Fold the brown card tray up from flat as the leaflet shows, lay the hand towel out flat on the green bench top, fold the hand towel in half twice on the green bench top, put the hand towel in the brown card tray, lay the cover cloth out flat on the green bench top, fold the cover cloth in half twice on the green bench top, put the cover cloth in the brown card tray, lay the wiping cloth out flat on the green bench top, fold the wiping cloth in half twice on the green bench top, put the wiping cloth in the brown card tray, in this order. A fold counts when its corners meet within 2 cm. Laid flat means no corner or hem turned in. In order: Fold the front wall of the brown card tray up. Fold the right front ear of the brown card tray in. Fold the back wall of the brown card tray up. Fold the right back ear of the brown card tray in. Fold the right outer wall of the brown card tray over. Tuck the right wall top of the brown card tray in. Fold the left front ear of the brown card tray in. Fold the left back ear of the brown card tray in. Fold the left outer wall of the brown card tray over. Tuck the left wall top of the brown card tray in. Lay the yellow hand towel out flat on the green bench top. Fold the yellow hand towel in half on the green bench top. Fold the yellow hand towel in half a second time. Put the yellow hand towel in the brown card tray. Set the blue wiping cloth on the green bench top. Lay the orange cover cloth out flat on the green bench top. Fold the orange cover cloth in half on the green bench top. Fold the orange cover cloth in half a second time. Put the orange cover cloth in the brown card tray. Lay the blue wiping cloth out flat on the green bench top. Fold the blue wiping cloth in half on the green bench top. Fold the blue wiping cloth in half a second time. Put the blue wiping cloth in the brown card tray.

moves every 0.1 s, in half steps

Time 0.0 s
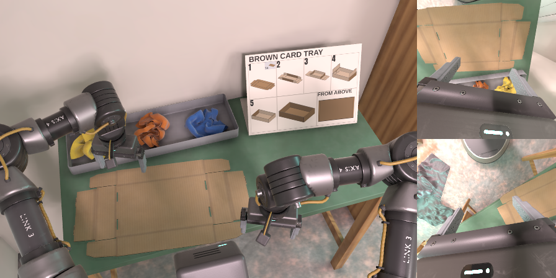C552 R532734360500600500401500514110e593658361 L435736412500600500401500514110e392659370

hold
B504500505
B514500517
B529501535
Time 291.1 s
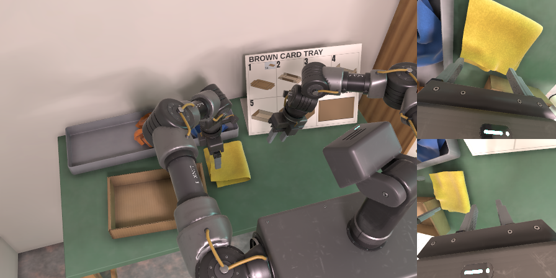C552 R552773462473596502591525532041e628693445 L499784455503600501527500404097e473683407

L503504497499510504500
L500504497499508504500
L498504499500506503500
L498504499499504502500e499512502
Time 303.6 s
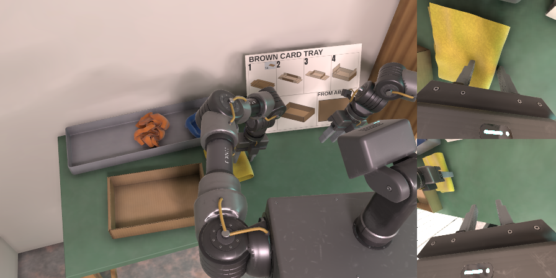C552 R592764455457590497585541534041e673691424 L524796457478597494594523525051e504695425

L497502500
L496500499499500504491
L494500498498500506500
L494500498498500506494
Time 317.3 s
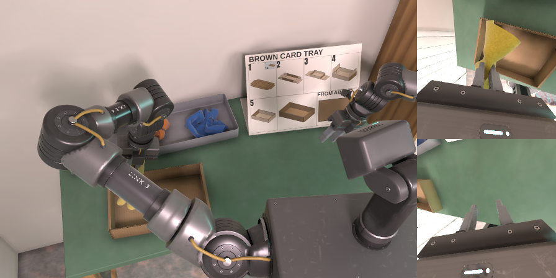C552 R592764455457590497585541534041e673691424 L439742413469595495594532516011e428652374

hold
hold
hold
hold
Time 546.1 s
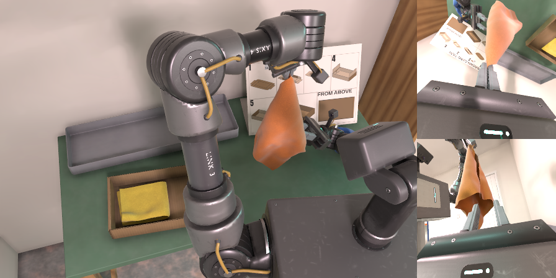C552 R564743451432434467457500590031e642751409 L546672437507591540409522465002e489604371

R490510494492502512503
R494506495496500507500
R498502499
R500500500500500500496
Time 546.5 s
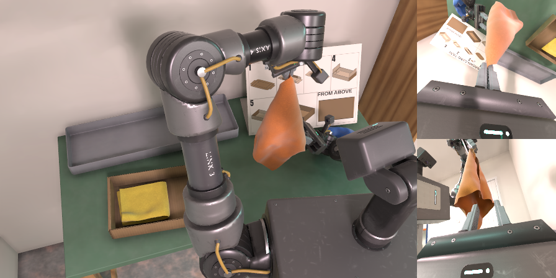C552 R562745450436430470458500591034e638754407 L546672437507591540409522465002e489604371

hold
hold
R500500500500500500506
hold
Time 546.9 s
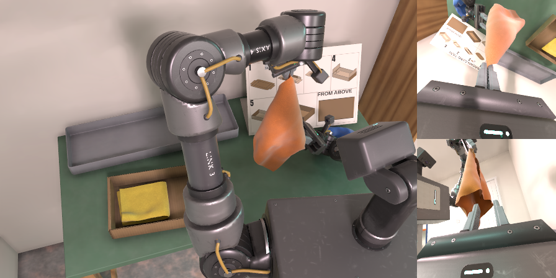C552 R562745450435430470458500591030e638754406 L546672437507591540409522465002e489604371

hold
hold
hold
hold
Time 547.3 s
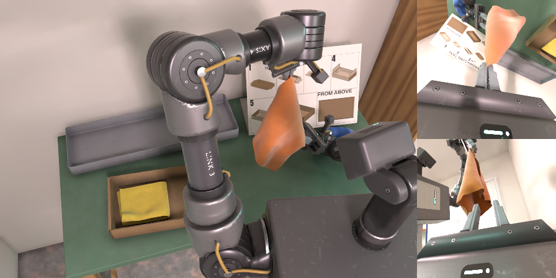C552 R562745450436430470458500591030e638754407 L546672437507591540409522465002e489604371

hold
hold
hold
hold
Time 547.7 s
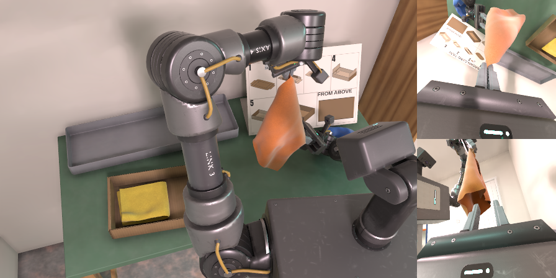C552 R562745450436430470458500591030e638754407 L546672437507591540409522465002e489604371

hold
hold
hold
hold
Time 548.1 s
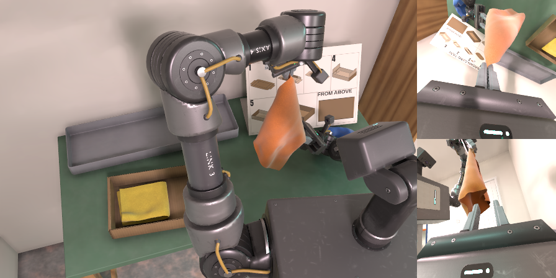C552 R562745450436430470458500591030e638754407 L546672437507591540409522465002e489604371

hold
hold
hold
hold
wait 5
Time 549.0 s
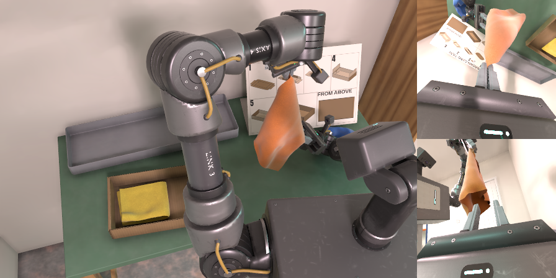C552 R562745450436430470458500591030e638754407 L546672437507591540409522465002e489604371

hold
hold
hold
hold
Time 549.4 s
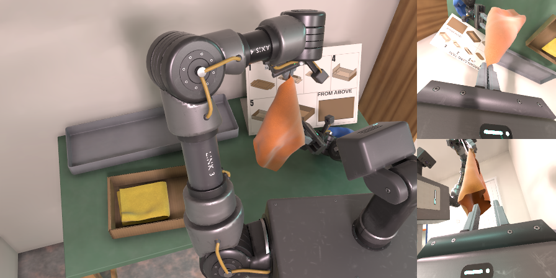C552 R562745450436430470458500591030e638754407 L546672437507591540409522465002e489604371

hold
hold
hold
hold
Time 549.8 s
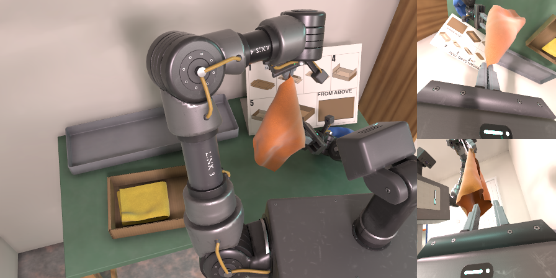C552 R562745450436430470458500591030e638754407 L546672437507591540409522465002e489604371

hold
hold
hold
hold
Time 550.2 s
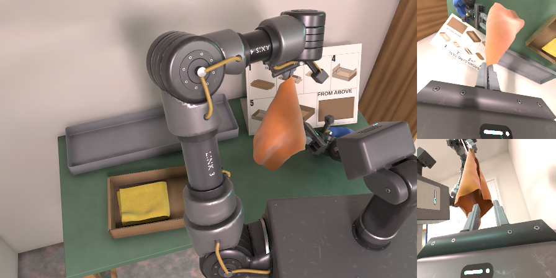C552 R562745450436430470458500591030e638754407 L546672437507591540409522465002e489604371

hold
hold
hold
hold
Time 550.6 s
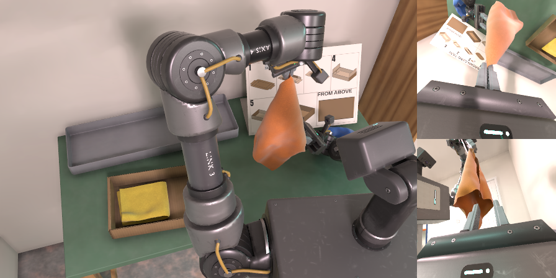C552 R562745450436430470458500591030e638754407 L546672437507591540409522465002e489604371

hold
hold
hold
hold
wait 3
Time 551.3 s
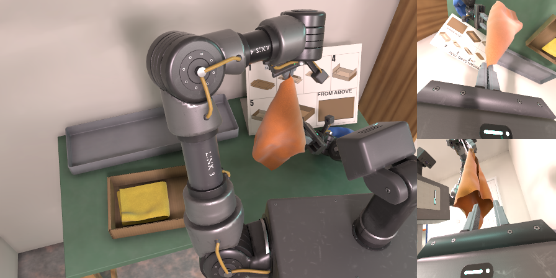C552 R562745450436430470458500591030e638754407 L546672437507591540409522465002e489604371

hold
hold
hold
hold
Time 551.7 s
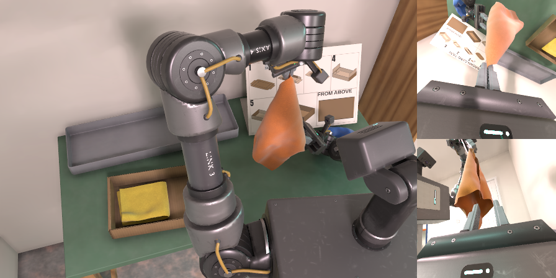C552 R562745450436430470458500591030e638754407 L546672437507591540409522465002e489604371

hold
hold
hold
hold
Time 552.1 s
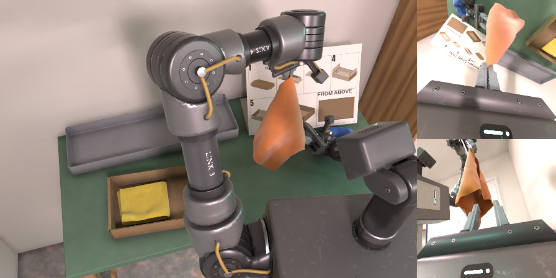C552 R562745450436430470458500591030e638754407 L546672437507591540409522465002e489604371

hold
hold
hold
hold
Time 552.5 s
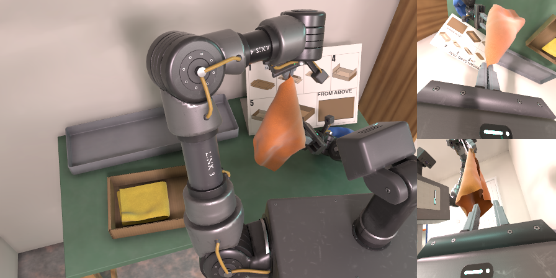C552 R562745450436430470458500591030e638754407 L546672437507591540409522465002e489604371

hold
hold
hold
hold
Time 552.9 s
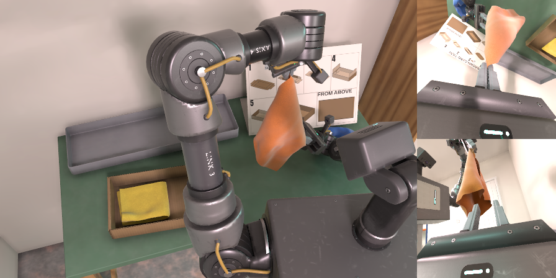C552 R562745450436430470458500591030e638754407 L546672437507591540409522465002e489604371

hold
hold
hold
hold
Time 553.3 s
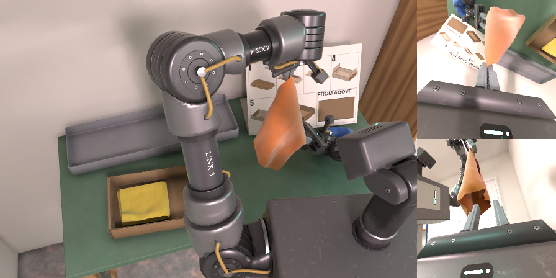C552 R562745450436430470458500591030e638754407 L546672437507591540409522465002e489604371

hold
hold
hold
hold
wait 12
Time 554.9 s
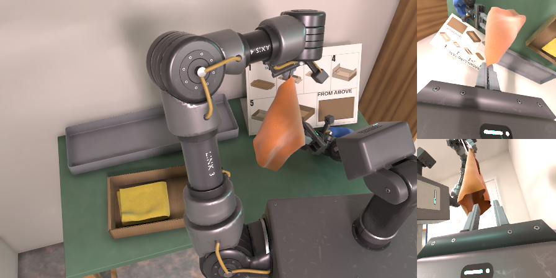C552 R562745450436430470458500591030e638754407 L546672437507591540409522465002e489604371

hold
hold
hold
hold
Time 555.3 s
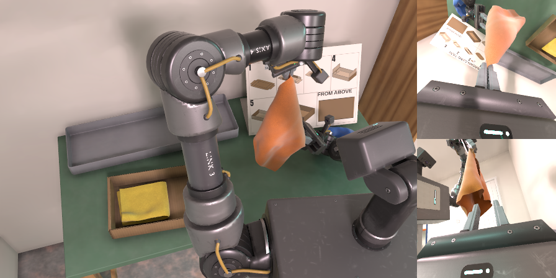C552 R562745450436430470458500591030e638754407 L546672437507591540409522465002e489604371

hold
hold
hold
hold
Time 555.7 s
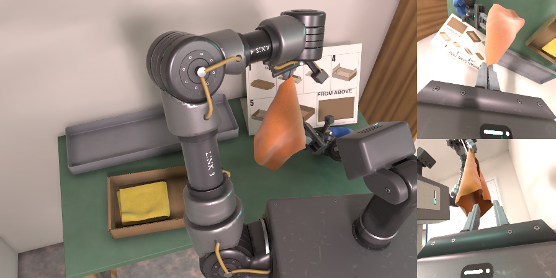C552 R562745450436430470458500591030e638754407 L546672437507591540409522465002e489604371

hold
hold
hold
hold
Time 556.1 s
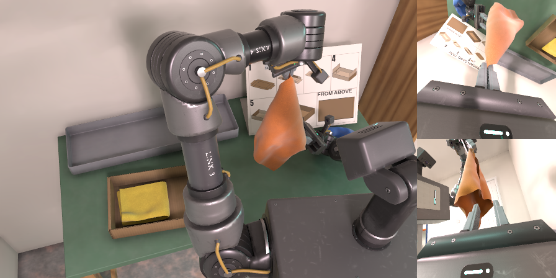C552 R562745450436430470458500591030e638754407 L546672437507591540409522465002e489604371

hold
hold
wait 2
R506488505504498495500
R512476511506498490500
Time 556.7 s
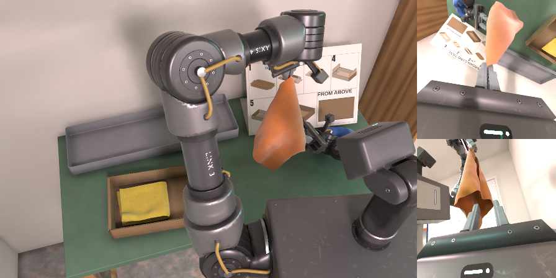C552 R563744450434431469457500590030e638753407 L546672437507591540409522465002e489604371

R517466514509498484500
R515464513510496479504
R512454513511496475500
R511444512514494472500
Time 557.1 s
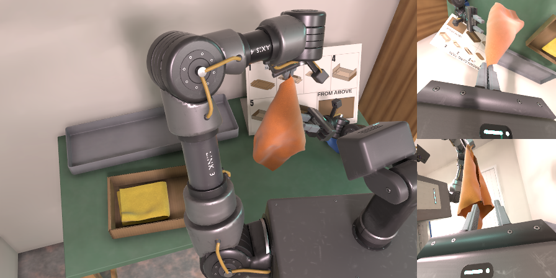C552 R565737453427442464455500589034e648746412 L546672437507591540409522465002e489604371

R506432508516494469500
R500424503519494466500
R493424496517496465500
R487426491517496465500
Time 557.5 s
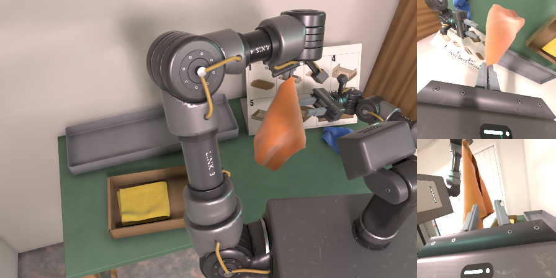C552 R565721453417468454452501588034e660728420 L546672437507591540409522465002e489604371

R479430484518498468500
R473434482516498472500
R470444479514498478500
R472454481511498481500
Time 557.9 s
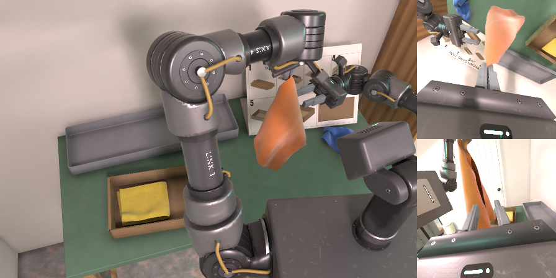C552 R560708450414488451450500587034e665710425 L546672437507591540409522465002e489604371

R473462482509498484500
R479468484508500488500
R488482489504500493500
R495492496
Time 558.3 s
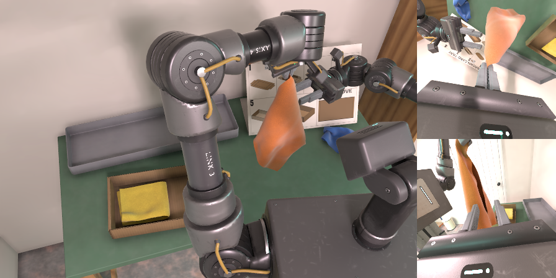C552 R556703447413497450450500587034e664702427 L546672437507591540409522465002e489604371

hold
hold
hold
hold
hold
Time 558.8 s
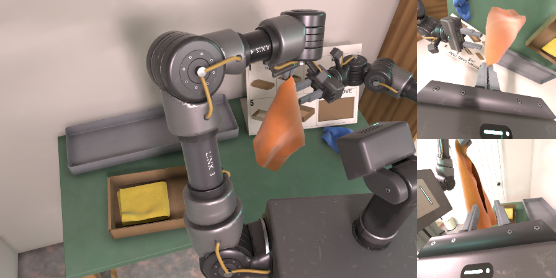C552 R556703447413497450450500587034e664702427 L546672437507591540409522465002e489604371

hold
hold
hold
hold
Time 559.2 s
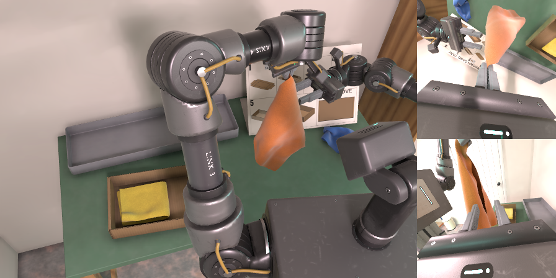C552 R556703447413497450450500587034e664702427 L546672437507591540409522465002e489604371

hold
hold
hold
hold
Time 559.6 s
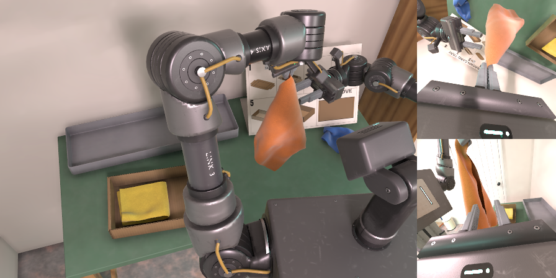C552 R556703447413497450450500587034e664702427 L546672437507591540409522465002e489604371

hold
hold
hold
hold
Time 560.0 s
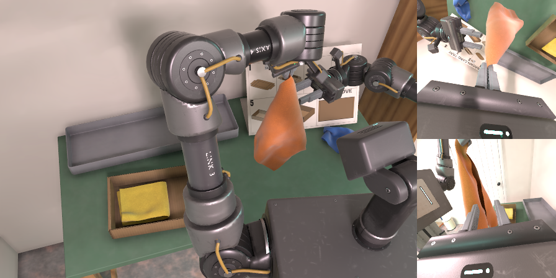C552 R556703447413497450450500587034e664702427 L546672437507591540409522465002e489604371

hold
hold
hold
hold
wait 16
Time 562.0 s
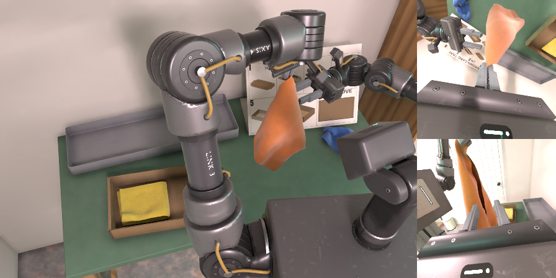C552 R556703447413497450450500587034e664702427 L546672437507591540409522465002e489604371

hold
hold
hold
hold
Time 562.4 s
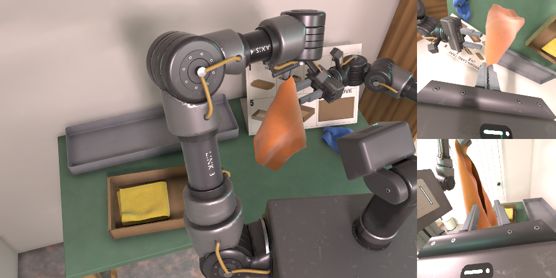C552 R556703447413497450450500587034e664702427 L546672437507591540409522465002e489604371

hold
hold
hold
hold
